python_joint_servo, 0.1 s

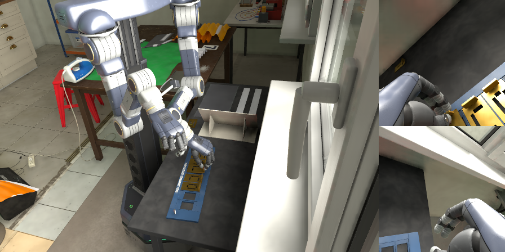R joints 5 15 3 125 -1 -101 0, 438 -244 966, 4 -1 -100, 99 -14 4, 20, tips 15 29 124, 23 65 125, 7 65 125, -10 40 66, -22 39 60. L joints -46 25 -19 67 -31 -93 88, 402 -83 758, 0 6 -100, -89 -45 -3, 0, tips 15 -40 125, 23 -55 125, 7 -54 125, -10 -42 56, -22 -41 51. Torso joints 599. Base. Camera 1010 -740 1579, -58 57 -57, 73 67 -7
right.servo_j([0.089, 0.267, 0.047, 2.186, -0.015, -1.762, -0.007])
right.gripper.move(0.020)
right.move_thumb(0.015, 0.029, 0.124)
right.move_index(0.023, 0.065, 0.125)
right.move_middle(0.007, 0.065, 0.125)
right.move_ring(-0.010, 0.040, 0.066)
right.move_little(-0.022, 0.039, 0.060)
left.servo_j([-0.806, 0.431, -0.327, 1.175, -0.543, -1.626, 1.539])
left.gripper.move(0.000)
left.move_thumb(0.015, -0.040, 0.125)
left.move_index(0.023, -0.055, 0.125)
left.move_middle(0.007, -0.054, 0.125)
left.move_ring(-0.010, -0.042, 0.056)
left.move_little(-0.022, -0.041, 0.051)
torso.move(0.599)
base.move(0.000, 0.000, 0.000)

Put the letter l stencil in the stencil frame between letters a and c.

right.gripper.move(0.021)
right.move_ring(-0.010, 0.040, 0.065)
left.servo_j([-0.808, 0.430, -0.327, 1.165, -0.543, -1.618, 1.548])
left.move_thumb(0.016, -0.056, 0.119)
left.move_index(0.022, -0.049, 0.123)
left.move_middle(0.006, -0.046, 0.122)
left.move_ring(-0.011, -0.042, 0.056)
left.move_little(-0.021, -0.041, 0.051)
